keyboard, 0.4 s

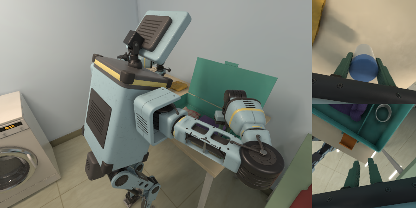R 322 546 564, 0 100 4, 99 1 -13, 20. L 28 614 1301, 1 100 0, -55 1 -84, 50. Base. Camera 1547, -1 55 84, 100 2 0

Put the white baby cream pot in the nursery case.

L> d25 r33 s47 e1 x6
